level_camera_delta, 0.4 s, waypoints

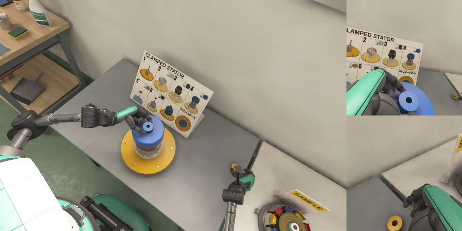R 405 881 247, 1 75 66, 100 0 -1, 32, tips 15 14 124, 15 79 125, 6 44 74, -10 40 66, -21 39 59. L -42 683 360, 72 63 -30, -39 0 -92, 23, tips 15 -21 124, 15 -72 125, 6 -45 62, -10 -43 56, -22 -42 51. Base. Camera 932, 8 85 52, 100 -10 0

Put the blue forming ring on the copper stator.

R500500500500500500501t500500500i500500500m500500500r500500499l500500500 L499529499500500500485t504480495i503520495m500500500r500501499l501500500 B500500500
